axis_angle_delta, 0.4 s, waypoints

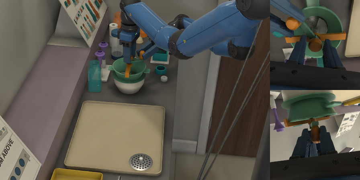R 421 -251 146, 63 70 -35, -74 67 0, 24. L 468 -211 152, 0 0 -100, 20 98 0, 38. Base. Camera 225 1248 1034, 12 -81 -58, -99 -16 3

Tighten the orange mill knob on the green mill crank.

right position: 0.0 0.0 0.0; rotation: -0.59 -0.80 -0.07 0.1
left position: 0.0 0.0 0.1; rotation: -0.90 -0.40 -0.15 0.5; gripper: 3.6
base: 0.0 0.0 0.0
